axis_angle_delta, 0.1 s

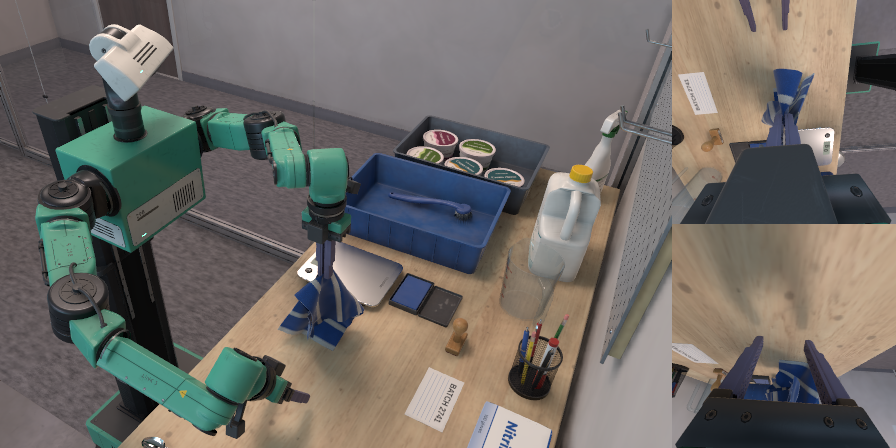R 568 -178 939, 3 57 -82, -100 5 0, 60. L 550 -15 1103, 0 0 -100, -100 0 0, 3. Camera 936 -700 1807, -38 71 -60, 87 49 3

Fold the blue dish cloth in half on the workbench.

right position: 0.0 0.0 0.0
left position: 0.0 0.0 0.0; gripper: 0.0
